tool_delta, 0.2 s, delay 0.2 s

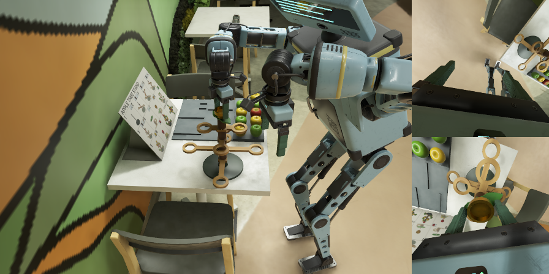R 21 725 1088, 0 100 0, 40 0 -92, 64. L 150 572 717, 0 100 0, -20 0 98, 110. Base. Camera 1749, -3 61 79, 100 5 0

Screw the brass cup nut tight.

R500500500500500495460 L500500500 B500500500
